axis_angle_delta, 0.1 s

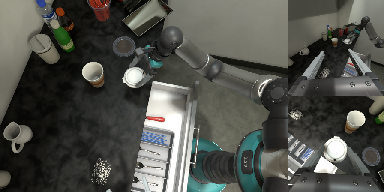R 467 -256 284, 47 27 -84, 49 -87 -1, 77. L 404 128 458, 47 -81 -34, -85 -52 6, 80. Camera 383 69 1015, 4 -32 -95, -98 -19 2

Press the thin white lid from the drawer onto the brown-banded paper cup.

right position: 4.7 -0.1 0.7; rotation: -0.29 -0.51 -0.81 1.2; gripper: 6.0
left position: 0.0 0.0 0.0; rotation: -0.40 0.06 -0.91 0.1
